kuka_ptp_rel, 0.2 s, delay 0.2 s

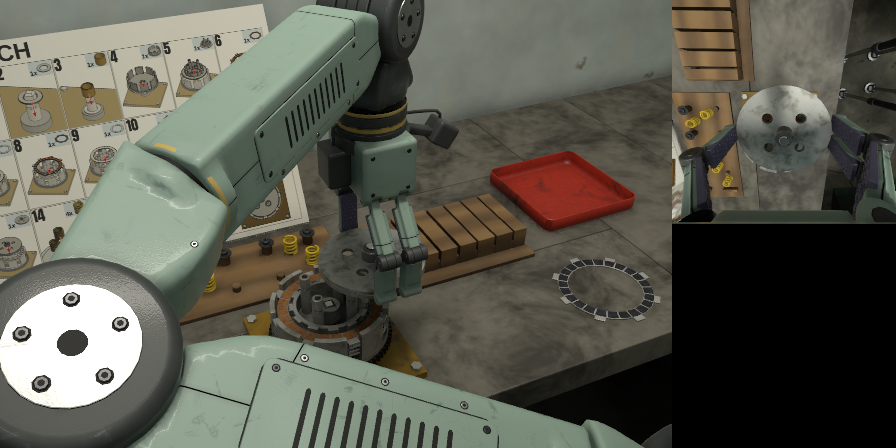R joints -60 105 71 117 67 99 37, 621 -14 119, -1 0 -100, -99 15 1, 107. Torso joints 568. Base. Camera 167 286 538, 71 -41 -57, -51 -86 -3

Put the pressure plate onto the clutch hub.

PTP_REL {A1 -1.18, A2 -0.97, A3 0.75, A4 -0.39, A5 1.14, A6 -0.07, A7 1.69}
GRIP(99.6)
